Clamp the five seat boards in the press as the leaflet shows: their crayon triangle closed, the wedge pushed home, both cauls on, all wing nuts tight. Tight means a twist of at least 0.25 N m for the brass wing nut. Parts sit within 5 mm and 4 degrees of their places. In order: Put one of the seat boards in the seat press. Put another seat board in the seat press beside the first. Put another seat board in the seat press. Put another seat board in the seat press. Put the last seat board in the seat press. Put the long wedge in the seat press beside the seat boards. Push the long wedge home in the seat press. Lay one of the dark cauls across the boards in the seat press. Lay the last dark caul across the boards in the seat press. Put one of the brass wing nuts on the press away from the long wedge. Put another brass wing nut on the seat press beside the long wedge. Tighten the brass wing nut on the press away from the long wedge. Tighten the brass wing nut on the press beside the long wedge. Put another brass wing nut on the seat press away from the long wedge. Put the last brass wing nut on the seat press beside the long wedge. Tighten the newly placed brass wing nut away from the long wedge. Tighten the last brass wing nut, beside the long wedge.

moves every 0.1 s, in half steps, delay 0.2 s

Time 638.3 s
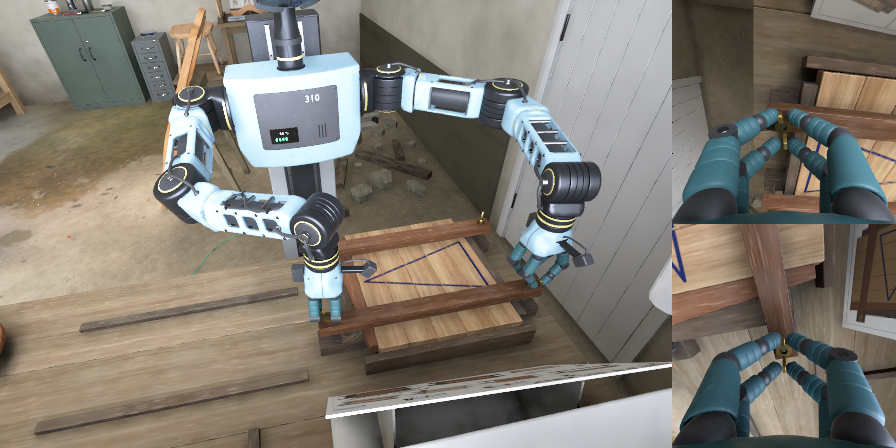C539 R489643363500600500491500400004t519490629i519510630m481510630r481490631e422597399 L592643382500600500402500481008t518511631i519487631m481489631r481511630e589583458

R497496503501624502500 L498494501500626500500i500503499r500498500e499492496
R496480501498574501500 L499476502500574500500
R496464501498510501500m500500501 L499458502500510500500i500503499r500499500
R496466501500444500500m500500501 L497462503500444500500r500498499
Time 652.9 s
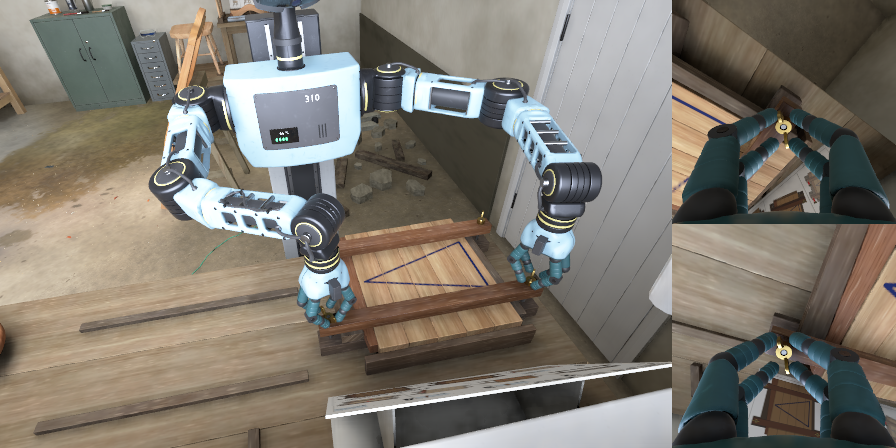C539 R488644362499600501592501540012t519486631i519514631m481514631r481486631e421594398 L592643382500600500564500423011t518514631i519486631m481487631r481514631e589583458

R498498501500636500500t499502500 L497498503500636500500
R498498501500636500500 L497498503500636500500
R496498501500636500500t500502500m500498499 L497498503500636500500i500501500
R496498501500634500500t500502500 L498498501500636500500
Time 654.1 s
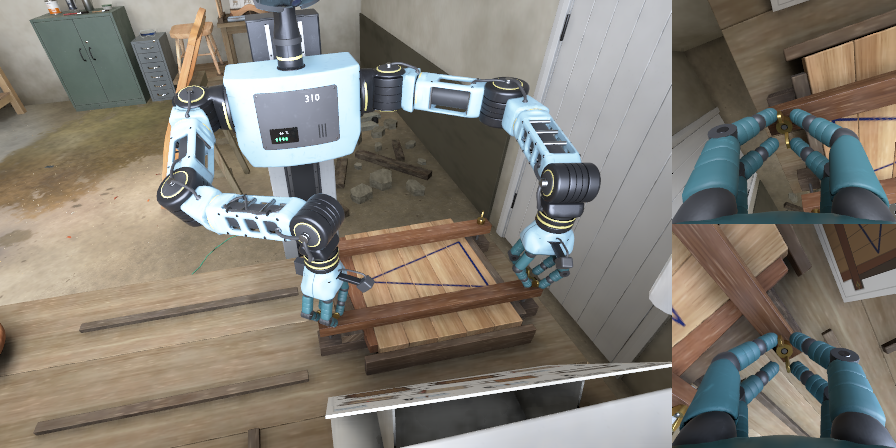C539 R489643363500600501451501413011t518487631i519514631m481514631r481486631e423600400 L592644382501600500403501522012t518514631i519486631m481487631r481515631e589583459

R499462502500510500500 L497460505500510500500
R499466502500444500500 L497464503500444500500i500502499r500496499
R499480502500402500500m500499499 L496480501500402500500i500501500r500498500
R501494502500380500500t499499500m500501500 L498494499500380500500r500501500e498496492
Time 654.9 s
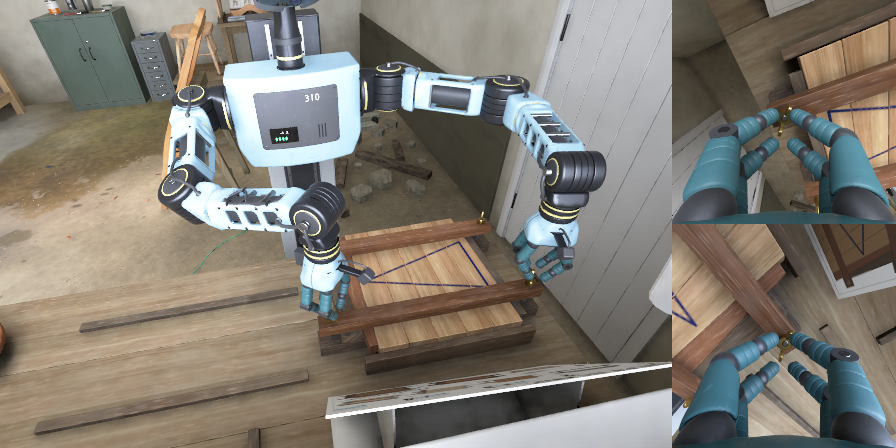C539 R490638363500600500466500406010t519487631i519514631m481512630r481486631e424597400 L592638382500600500400500507011t518514631i519487631m481487631r481512631e589581459

R496498501502370499500 L497500503499370498500e499498498
R496496501500372500500 L498498501499370498500i500499500
R497496503500372500500 L498496501499372498500
R497498503500370500500 L498498501500372500500
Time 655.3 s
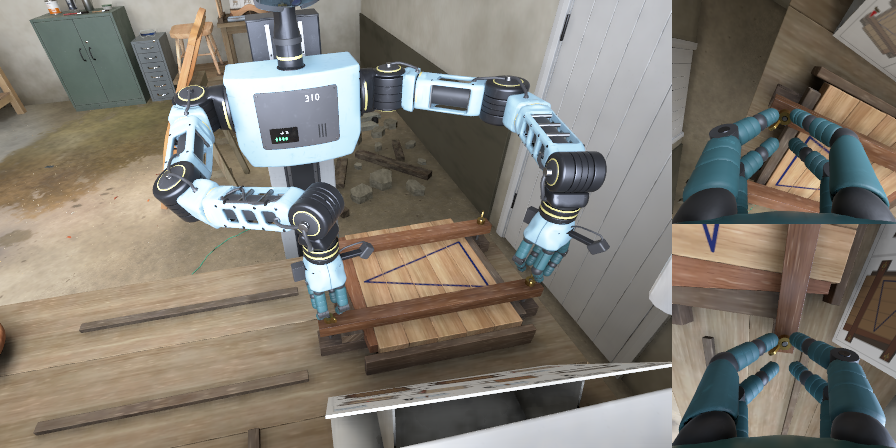C539 R489638363500600500544500410011t518486631i519514631m481513631r481486631e422595399 L592639383500600501426500433010t518514631i519487631m481487631r481513631e589582459

R496498501500370500500 L496498501500370500500
R496500501500370500500 L496498501500370500500
R496500501502372499500 L499498502500370500500
R497500503502372499500e504496499 L499498502499372498500e499494496
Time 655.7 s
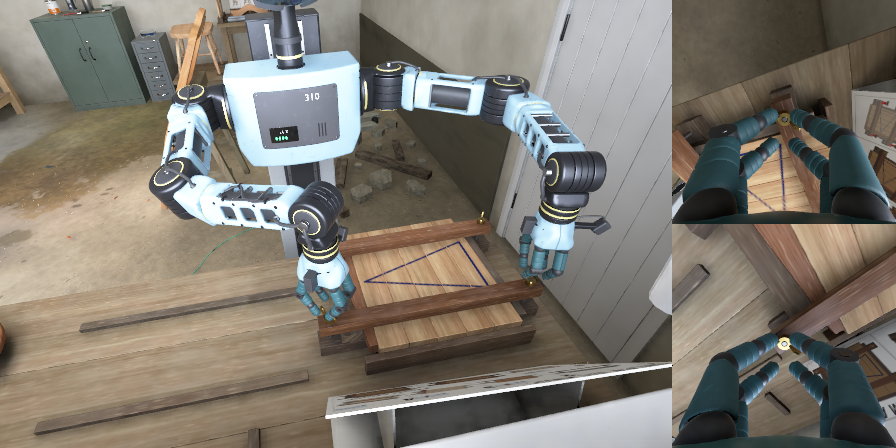C539 R488638362500600500598500478011t518486631i519514631m481513631r481486631e422593398 L592639382500600501506501400011t518514631i519486631m481487631r481513631e589581459

R499502502500378500500e501490498 L499502502499378498500
R499520502500414500500 L498518499500416500500
R496536501500464500500 L496534499500464500500
R498534501500534500500 L496532499500534500500
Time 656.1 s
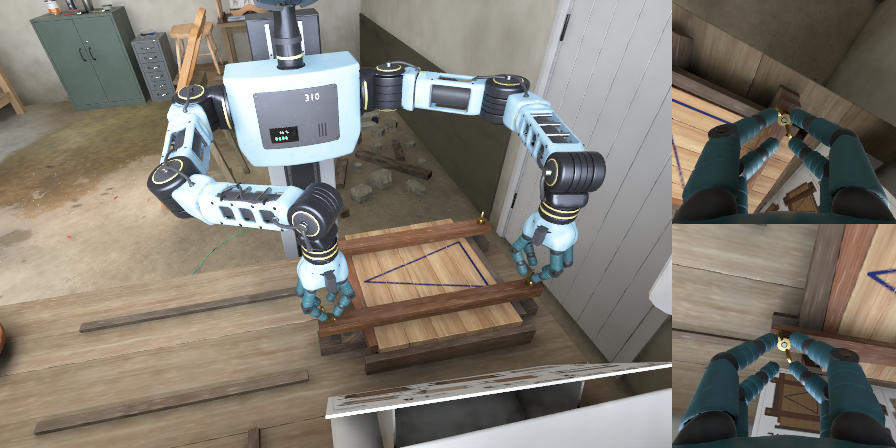C539 R488638362500600501589500545011t518486631i519514631m481513631r481486631e421592398 L592639382500600500568500427011t518514631i519486631m481487631r481513631e589581459

R498518501500588500500 L497516503500588500500
R499502502498622501500 L497502503500622500500
R497500503500634500500e503510503 L499498502500632500500
R498498501500636500500 L499498502500634500500i500501499r500499500
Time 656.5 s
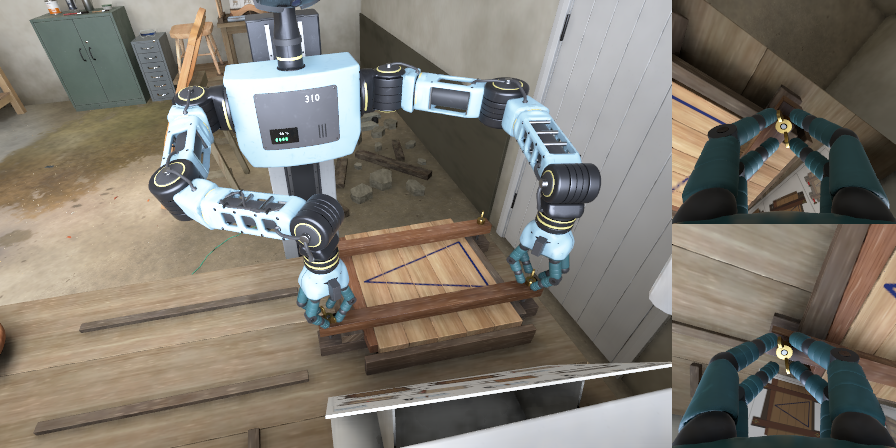C539 R488644362499600501592500540011t518486631i519514631m481514632r481486631e421594398 L591644381500600500564500423012t518514631i519486631m481487631r481514631e589583458

R498498501500636500500t501501501m500498499 L499498502500636500500
R498500501498634501500 L499498502500636500500i500502499r500498500
R498500501498634501500m500497499e503508503 L499498502500636500500i500503500e499496496
R499500502500636500500m500497499 L499498502500634500500
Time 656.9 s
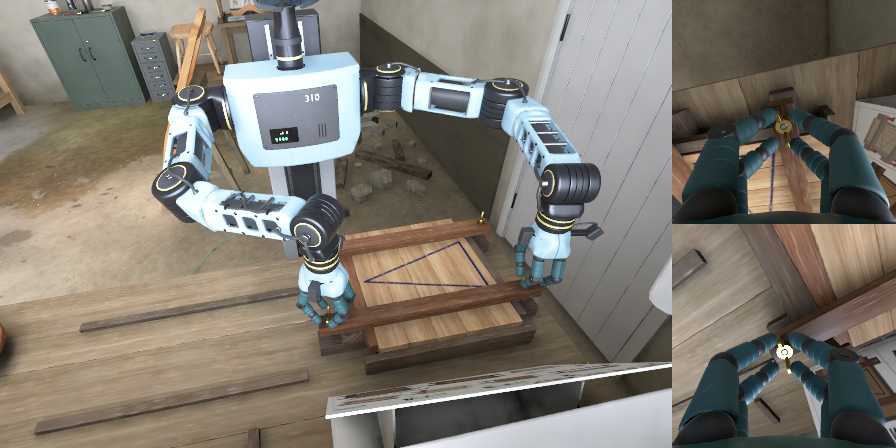C539 R488643362500600501592501460012t518486631i519514631m481515632r481486631e422596399 L591644382500600501488501401013t518514631i519485631m481487631r481515631e589583458

R499500502499636498500 L499500502500636500500
R499500502500636500500t500501499m500497499 L499500502500636500500i500503499r500497499
R498500501498634501500 L499500502500636500500i500503499
R497500503500634500500t500501499m500496499e505510503 L499498502500634500500
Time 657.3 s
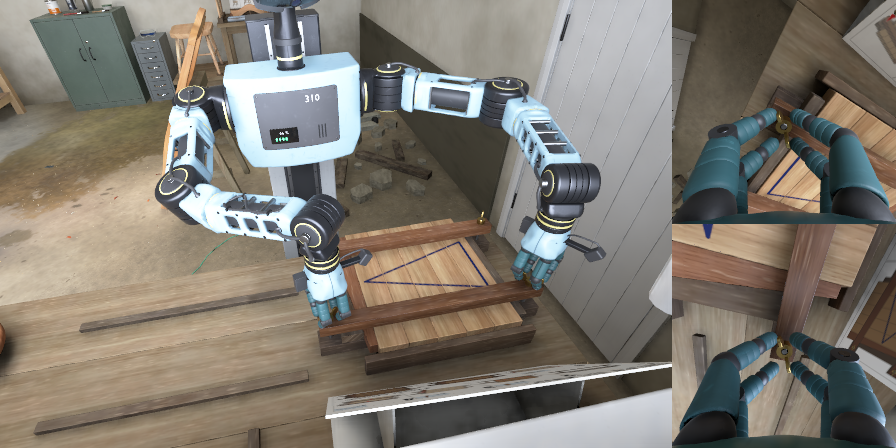C539 R489644363500600501532501405011t519486632i519514631m481515631r481486631e423598399 L592644382500600501418501443012t518514631i519486632m481487631r481515631e589583458

R497500503498636501500 L496498501500634500500i500503499
R497498503500636500500 L497498503500634500500
R497494503500626500500m500497499 L497496503500626500500
R499478502500574500500 L501478502500574500500
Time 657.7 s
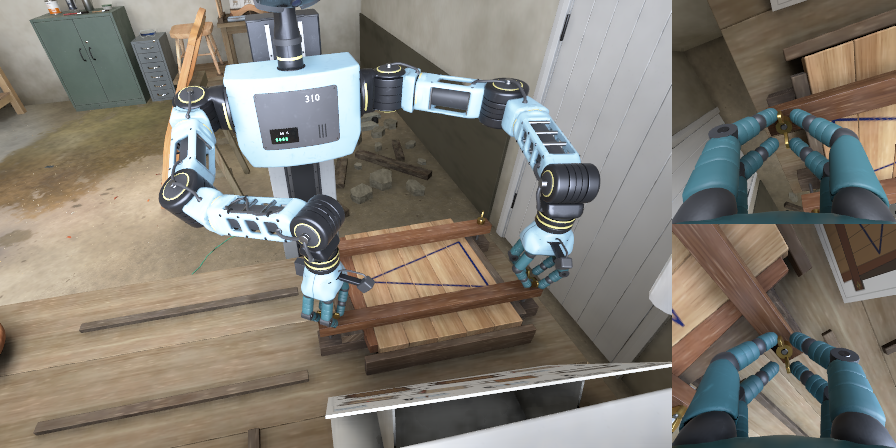C539 R489644363500600500451500413011t519486631i519514631m481514631r481486631e423601400 L592644382501600500403501522011t518514631i519486631m481487631r481514631e589583459

R499462502498510501500 L501460502500510500500e499484496
R499464502498444501500t499502499 L500462500500444500500e498484494
R499480502500400500500t499501500m500499499 L496478501500402500500i500501499r500499500e495490495
R499494502500378500500t499500500m500501500 L496494501500380500500i500499500r500501500e497496495
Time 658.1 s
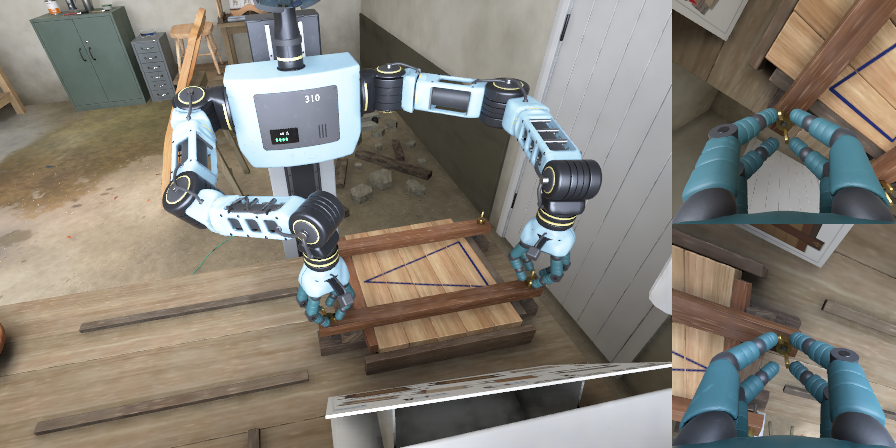C539 R490641362500600500415500448011t519486631i519514631m481513631r481486631e424601401 L592641382501600500426501567010t518514631i519487631m481487631r481513631e589582459

R498498501500372500500t500499501m500502501 L498498501500372500500
R497498503499372498500 L499498502500370500500
R497498503502370499500 L497496503500370500500
R497498503502370499500 L497498503499370498500i500499500
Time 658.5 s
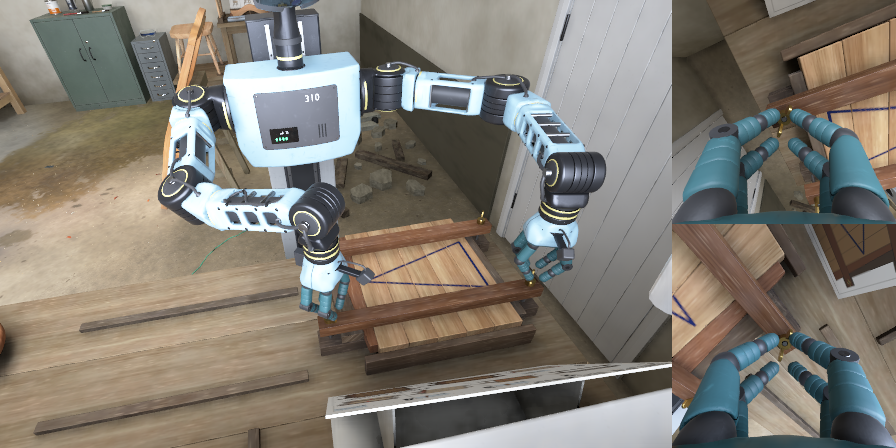C539 R489639363500600500466500406010t518487631i519514631m481512630r481486631e424598400 L592639382500600500400500507010t518514631i519488630m481487631r481513631e589581459

R499498502500370500500e498480494 L498498501499372498500
R499498502500372500500 L498498501499372498500
R497498503500372500500 L499498502498370501500
R496498501500372500500 L497498503498370501500e501498498
